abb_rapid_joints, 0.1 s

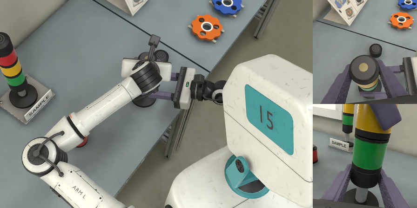R joints 8 21 -25 111 -127 35 -28, 532 -15 85, 66 72 -21, 74 -67 0, 55. L joints 84 24 -75 109 -122 77 50, 531 -27 198, 55 -36 -76, -55 -84 0, 55. Torso joints 385. Base. Camera -37 349 1249, 37 -28 -89, -49 -87 7
T_ROB_R: MoveAbsJ [8.3,21.4,-24.7,111.0,-126.7,34.5,-28.3], vmax, fine, tool0;
T_ROB_R: g_MoveTo 54.8;
T_ROB_L: MoveAbsJ [83.8,24.5,-74.9,109.2,-122.5,77.2,50.4], vmax, fine, tool0;
T_ROB_L: g_MoveTo 54.7;
Set_torso [385.0];
Set_base [0.0,0.0,0.0];

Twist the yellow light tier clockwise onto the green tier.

T_ROB_R: MoveAbsJ [8.3,21.5,-24.7,110.9,-126.2,34.2,-28.7], vmax, fine, tool0;
T_ROB_R: g_MoveTo 43.0;
T_ROB_L: MoveAbsJ [82.6,27.5,-73.7,107.8,-116.7,70.9,37.4], vmax, fine, tool0;
T_ROB_L: g_MoveTo 42.6;
Set_base [-0.2,0.0,0.0];
